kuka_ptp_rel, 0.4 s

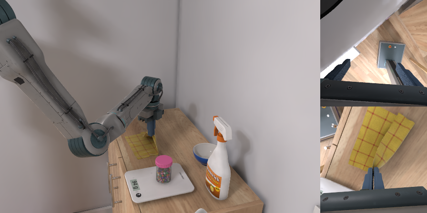R joints 15 26 88 26 -103 -80, 542 -436 87, 0 0 -100, 98 -19 0, 2. L joints -7 135 142 -64 51 -135, 342 339 438, 0 0 -100, 0 -100 0, 110. Torso joints 882. Camera -370 -948 678, 81 42 -41, 46 -89 1

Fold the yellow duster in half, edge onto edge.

R: PTP_REL {A1 -5.90, A2 0.42, A3 4.94, A4 0.66, A5 1.45, A6 -14.74}
R: GRIP(0.0)
L: PTP_REL {A1 0.00, A2 -0.05, A3 -0.01, A4 -0.03, A5 0.04, A6 0.01}
